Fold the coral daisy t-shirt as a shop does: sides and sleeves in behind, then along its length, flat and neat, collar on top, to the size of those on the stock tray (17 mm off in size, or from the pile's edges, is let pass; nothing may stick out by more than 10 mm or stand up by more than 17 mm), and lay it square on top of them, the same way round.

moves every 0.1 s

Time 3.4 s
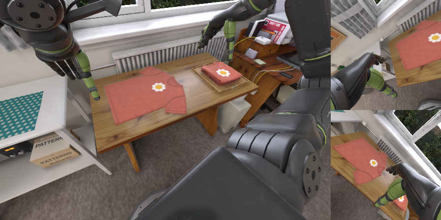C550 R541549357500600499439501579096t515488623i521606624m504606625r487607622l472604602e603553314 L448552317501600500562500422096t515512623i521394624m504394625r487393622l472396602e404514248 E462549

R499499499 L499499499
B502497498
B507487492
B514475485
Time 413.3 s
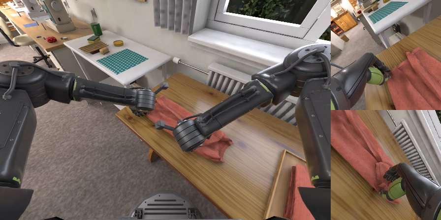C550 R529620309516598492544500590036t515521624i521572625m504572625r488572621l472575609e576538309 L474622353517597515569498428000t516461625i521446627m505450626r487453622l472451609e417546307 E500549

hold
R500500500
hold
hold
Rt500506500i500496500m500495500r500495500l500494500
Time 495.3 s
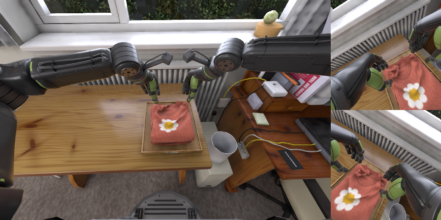C550 R521590346478596480482516597036t515521624i521572625m504572625r488573621l472577610e601524292 L490590345525596487500487401039t515479624i521426625m504424625r487425622l472423609e405545301 E500549

R501505503496500500500t500501500i500499500m500499500 L502506501501500500500t500502500i500500501m500502500
R500507502495500500500 L502507501i500499500m500501500
R500508502495500499500 L503508500502500500500
R501508502495500499500 L502508501
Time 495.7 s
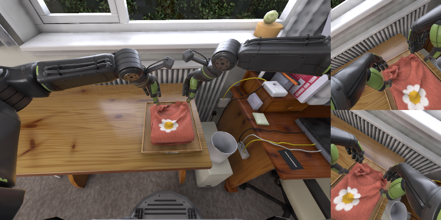C550 R521593347479594474482523596034t515523624i521571625m504571625r488572621l472574610e600526294 L491594346525596489501488401039t515480624i521426625m504426625r487425622l472423609e406546302 E500549

R501508502495500500500 L502508500502500500500
R501508502494500500500 L502509500
R501509501494500499500 L502509500501500500500
R500510500496500499500 L500509500502500500500
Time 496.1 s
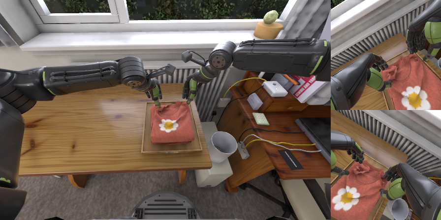C550 R521597348479591465483532593034t515522624i521571625m504571625r488572621l472574610e598529297 L492598347525596491501490400040t515480624i521425625m504426625r487425622l472423609e406549302 E500549

R500509500497500500500 L499509499
R500508499 L499508499
R500508499e497501502 L500508499
R500508499 L500508499
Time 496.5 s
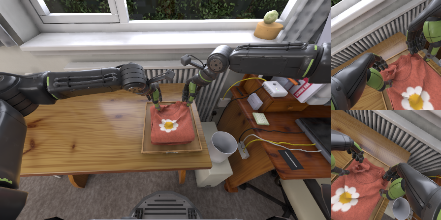C550 R521601348479590463483534592034t515522624i521571625m504571625r488572621l472574610e597531298 L491602347525597492500492400040t515480624i521425625m504426625r487425622l472423609e406551302 E500549

R500507499 L500507499
R499506500 L500506499e502500501
R500506500 L500506500
R500505499 L500504500
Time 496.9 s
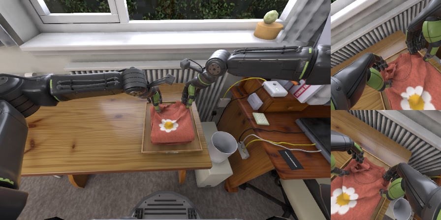C550 R521605348479590463483534592034t515522624i521571625m504571625r488572621l472574610e596532299 L492605347525597492500492400040t515480624i521425625m504426625r487425622l472423609e406552302 E500549

R500503499 L500503499
R500501499
L499500499
hold
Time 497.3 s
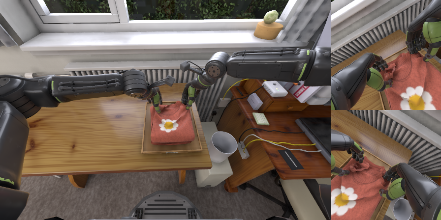C550 R521606348479590463483534592034t515522624i521571625m504571625r488572621l472574610e596532299 L492607347525597492500491400040t515480624i521425625m504426625r487425622l472423609e406553302 E500549

hold
R499499501t500505500i500495500m500495500r500496500l501496500 L500499501t500496500i500504500m500505500r500505500l500506500
R499500502 L500499502
R499500502t500505500i500495500m500495500r500495500l500496500 L500500503t500496500i500504500m500505500r500505500l500505500
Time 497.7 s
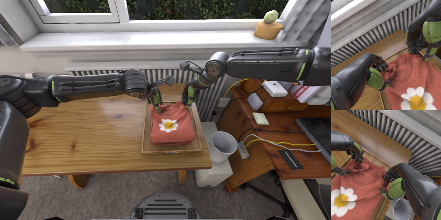C550 R521606349479590463483534592027t515526624i521567625m504568625r488569621l473571610e596533299 L491607347525597492500491400034t515478624i521428625m504430625r487429622l472428609e407553302 E500549

R499500502t500504500i500495500m500495500r500496500l500495500 L500500503t500497500i500504500m500505500r500506500l500505500
R498501503t500504500i500495500m500495500r500496500l500495500 L500499502t500497500m500505500r500505500l500505500
R498501503t500504500i500495500m500495500r500496500l500494500 L499499502t500497500i500504500m500505500r500506500l500505500
R499500503t500504500i500495500m500495500r500496500l500494500 L499500503t500497500i500504500m500505500r500506500l500505500
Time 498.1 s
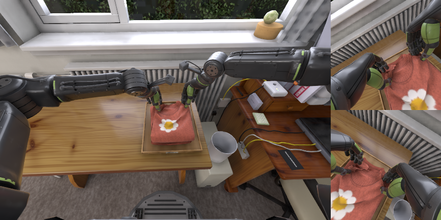C550 R521607350479590463483534592016t515531624i521561626m504562625r488563621l472565610e595533300 L491607349525597492500491400025t515474624i521433625m504436625r487435622l472434609e407553303 E500549

R499500502t500504500i500495500m500495500r500495500l500494500 L500500503t500497500i500504500m500505500r500506500l500505500
R499500502t500505500i500494500m500495500r500495500l500494499 L500500503t500496500i500504500m500505500r500506500l501505500
R499500503t500505500i500494500m500494500r500495500l500494499 L500500503i500504500m500505500r500506500l501505500
Rt499505500i500494500m500494500r500495500l500494500 L500500503t499496500i500504500m500505500r500506500l500505500
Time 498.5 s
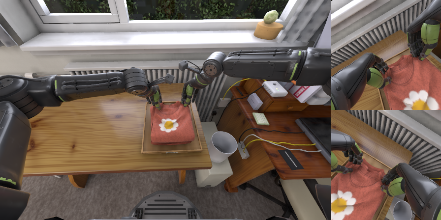C550 R520607352479590463483534592004t516536625i521555626m504555626r488557621l472557609e594534301 L491607351525597492500491400015t516470624i521438625m504442625r487443622l473440609e407554303 E500549

Rt499505500i500494499m500494500r500495500 L499500503t499496500i500504500m500505500r500506500l500505500
Rt500505500i500493499m500494500r500495500l500495500 Lt500496500i500504500m500505500r500506500l500505500
Rt500506500r500495500l501495500 Lt500496500i500504500m500505500r500506500l500505500
Rt500507500r500495500 Lt500495500i500504500m500506500l500505500
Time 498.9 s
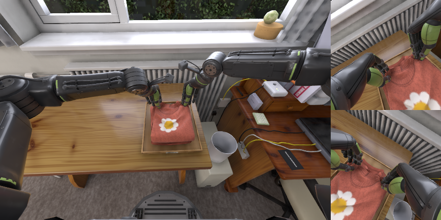C550 R520607352479590463483534592000t515539625i521549625m504548626r487551622l472551609e594534301 L491608352525597492500491400005t515466624i521443625m504448626r487451622l472447609e408554303 E500549

Rt500508499m500498499r500496500 Lt500495500i500504500m500505499l500504500
Rt502519492i499490496m501494497 Lt500495500i500505500m500504499
Rt505536483i497482491m501490494 Lt500494500i500505500
Rt507546473i496475487m501487492 Lt500493499i500505499
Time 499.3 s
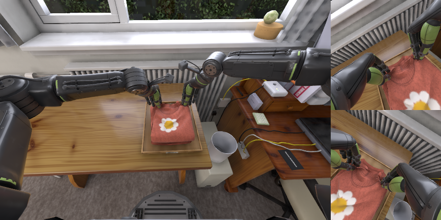C550 R520607352479590463483534592000t514544625i522548625m504548626r487547622l473549609e594534301 L491608352525597492500492400000t515463625i521447626m504451626r487453622l472451609e407554303 E500549

Ri495476487 Lt500491499i500506499
Rt508540475 Lt501487496i499506498m501505498
Lt503471488i498515494m501510495
Lt505458476i497523488m502514492
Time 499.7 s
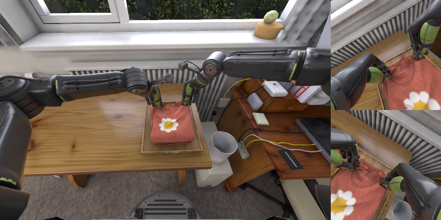C550 R520607352479590463483534592000t513548624i522548625m505548626r487547622l473549609e594534301 L491608352525597492500492400000t516461625i521448626m503451626r487453622l472451609e407554303 E500549

Lt506456473i498526487m502514492
Rm501486492
R499498499 L500497499498500500500
R499496500499500500500 L500496500497500500500
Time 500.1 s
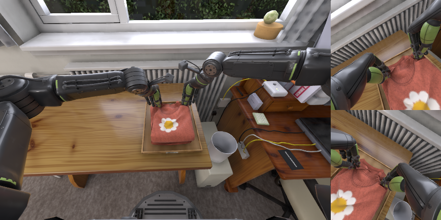C550 R520607352479590463483534592000t513549623i522547625m503548626r487547622l473549609e594534301 L491607351525596491501490400000t516458624i522447626m504452626r487453622l472451609e408554303 E500549

R500495500498500500500 L500495501496500500500
R500495500498500499500t508538476 L500495501495500500500t505459475
R500495500498500499500 L499494501495500500500
R500494500498500500500 L499494500495500500500
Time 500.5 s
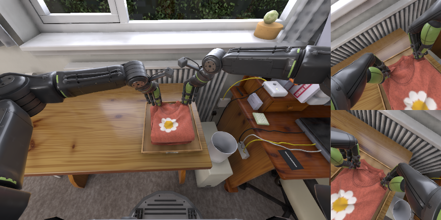C550 R520606352480590460483537592000t513549623i522547625m503548626r487547622l473549609e593534301 L491606352525596485501484401000t516458624i521447626m504452626r487453622l472451609e409552304 E500549

R500494499498500500500 L500494500494500499500
R499495499498500500500 L500495501495500499500
R499495500498500500500 L499496500496500500500
R500496500 L499496500497500500500
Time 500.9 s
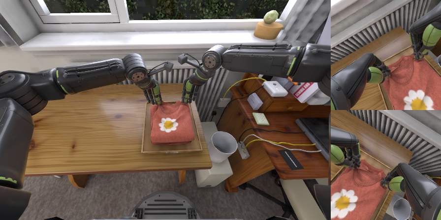C550 R520604352480588457483540590000t513549623i522547625m503548626r487547622l473549609e592534302 L491604352526594477501476403000t516457624i521447627m504451626r487453622l472451609e410552304 E500549

Rt502494501i499503501m501502499r500504500l500504500
Rt501494501i500504501m500503500
Rt501495500
Ri501500500
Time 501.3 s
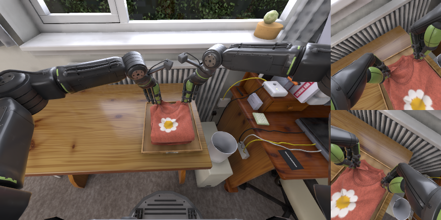C550 R520603352480588457483540590000t513544624i522550625m503550626r487551622l473553609e592534302 L491603352526593476501475403000t516457624i521447627m504452626r487453622l472451609e410552304 E500549

hold
Rt501501500
Rt501502499
Rm500499499
Rt501501499
Rt501502499i500501500
Rt501503499m501499500
Ri500501500
Rm501498499
Rm500498499
hold
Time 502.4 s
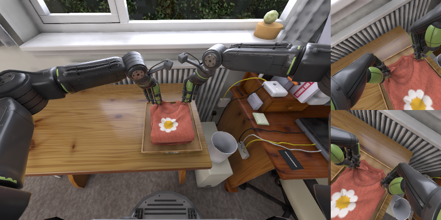C550 R520603352480588457483540590000t512543623i522548625m503551626r487551622l473553609e592534302 L491603352526593476501475403000t516457624i521447627m504451626r487453622l472451609e410552304 E500549

hold
Rt501503499i501502501
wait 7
Ri499500500
hold
hold
hold
hold
Ri500499499
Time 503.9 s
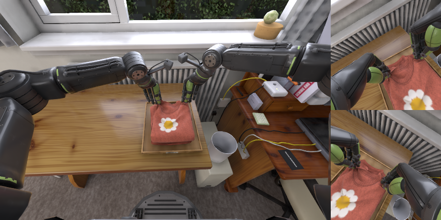C550 R520603352480588457483540590000t513543623i522550626m503551626r487551622l473553609e592534302 L491603352526593476501475403000t516457624i521447627m504451626r487453622l472451609e410552304 E500549

hold
hold
R499498498t500498500i500503501m500503500r500504501l499504500 L500499499499500500500
R499496497502500500500t500486501i502513502m499509500r500512501l499509501 L499499500498500500500
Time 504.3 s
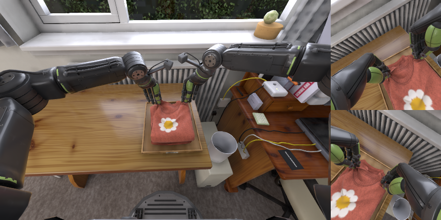C550 R520603352480588457483540590000t513543623i523551625m503551626r487552622l473554609e592533302 L491603352526593475501474403000t516457624i521447627m504451626r487453622l472451609e410552304 E500549

R500495497503500500500t500477501i501520501m499519500r500517500l499519500 L499499500497501500500
R500495496503500500500t500479501i499518501m501520500r500519500l500515500 L498499500496500499500
R500495495504500500500t501487500i499513499r500512499 L498499501496500499500
R500496495504500501500t501495500i498506499r500506499l501507499 L498499501496500500500
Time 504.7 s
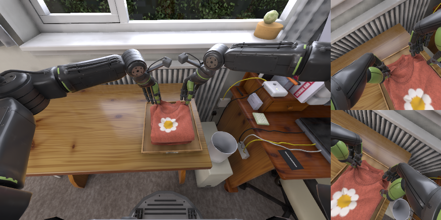C550 R520602351480590462483535592037t513520624i523572627m504573626r487573622l472572610e594532300 L490603353527592470500469405000t516457624i521447627m504451626r487453622l472451609e411552304 E500549

R500496496504500501500 L498499501496500500500
R500496496505500500500t501500500r500501500 L498499501496500500500
R500496495506500500500l500501500 L498499501496500500500
R500497495505500500500e504494495 L498499500496500499500
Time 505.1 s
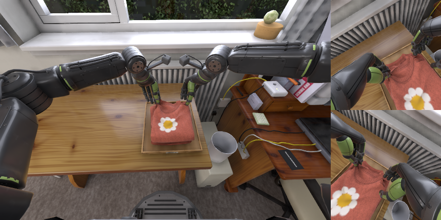C550 R520600350479593468483528594041t514519624i521574626m504574626r487575621l473577609e597530298 L489603354527589464500463407000t516457624i521447627m504451626r487453622l472451609e412552305 E500549

R500498495505500500500e503495496 L498499500497500499500e502498501
R499499495505500500500e504497496 L498499501498500500500
R500501495505500500500e503498497
R500503495505500501500e503499497
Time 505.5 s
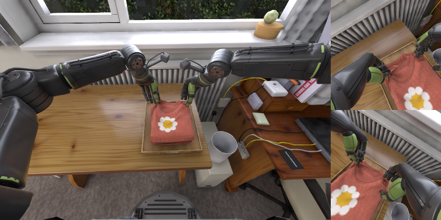C550 R520600348479595476483521596041t514519624i521574626m504574626r487575621l472577609e598528296 L489603354527588461500460408000t516457624i521447627m504451626r487453622l472451609e413551305 E500549

R500504495505500501500e503500498
R500504496504500500500
R499504497503500500500
R499505497502500500500
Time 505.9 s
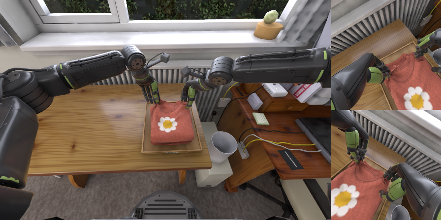C550 R520603347478596481482515597041t514519624i521574626m504574626r487575621l472577609e599528295 L489603354527588461500460408000t516457624i521447627m504451626r487453622l472451609e413552305 E500549

R499504499
R500504499
R500504499
R500504499
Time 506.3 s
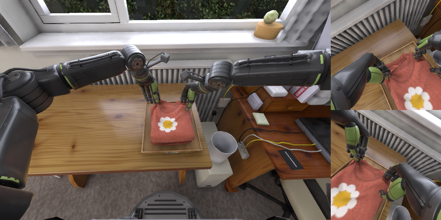C550 R520605347478596482482514597041t514519624i521574626m504574626r487575621l472577609e600529296 L489603354527588461500460408000t516457624i521447627m504451626r487453622l472451609e413552305 E500549

R500503499
R500503499
R499504499
R499504499
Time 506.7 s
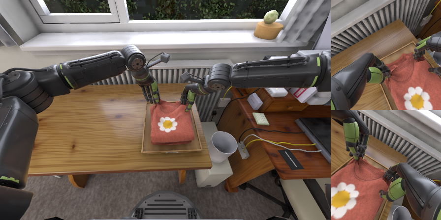C550 R520607347478596482482514597041t514519624i521574626m504574626r487575621l472577609e599531296 L489603354527588461500460408000t516457624i521447627m504451626r487453622l472451609e413552305 E500549

R500502499
R500501500
R500501499
hold
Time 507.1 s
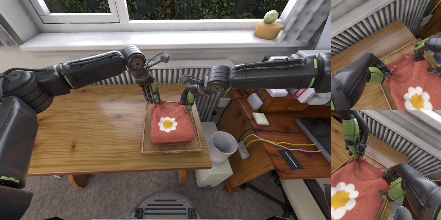C550 R520608347478596482482514597041t514519624i521575626m504574626r487575621l472577609e599531296 L489603354527588461500460408000t516457624i521447627m504451626r487453622l472451609e413552305 E500549

hold
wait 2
R499499501t501505501i500494500m500495500r500495500l500495500
R499499503
R499499503t501505500i500493500m500495500r500495500l500495500
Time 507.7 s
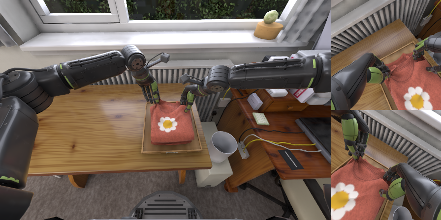C550 R520608348478596482482514597033t515522625i521570626m504570626r487571622l472573609e599531297 L489603354527588461500460408000t516457624i521447627m504451626r487453622l472451609e413552305 E500549

R500500502t500506500i500493500m500494500r500495500l500495500
R500500502t500505500i500493500r500495500l500495500
R499500503t500505500i500493500m500494500r500495500l500495500
R499500503t500505500i500493500m500494500r500495500l500495500
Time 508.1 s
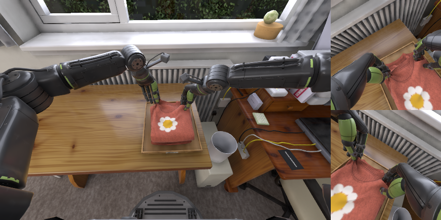C550 R520609349478596482482514597021t515528625i521563626m504565626r487566622l472568609e598532297 L489603354527588461500460408000t516457624i521447627m504451626r487453622l472451609e413552305 E500549

R500500503t500505500i500493500m500494500r500495500l500495500
R500499502t500506500i500493500m500494500r500495500l500495500
R499499502t500506499i500492499m500494499r500495500l500495500
R499500503t500506499i500492498m500494499r500495500l500495500
